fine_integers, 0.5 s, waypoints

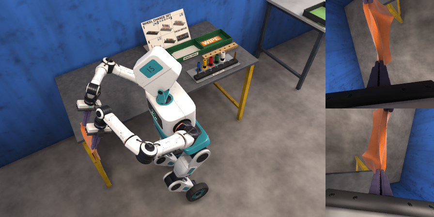R 541 -153 1081, 47 -1 -88, 88 -1 47, 2. L 540 36 1079, 47 0 -88, -88 1 -47, 2. Base. Camera 452 942 2264, -24 -61 -76, -89 45 -8
54131,-15287,108093,19561,19371,4777,245,54011,3642,107862,-19371,19598,-4870,249,0,0,0

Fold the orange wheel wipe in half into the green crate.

54155,-15443,108088,19556,19388,4795,15,54031,3494,107847,-19387,19574,-4842,0,-1018,-26,209
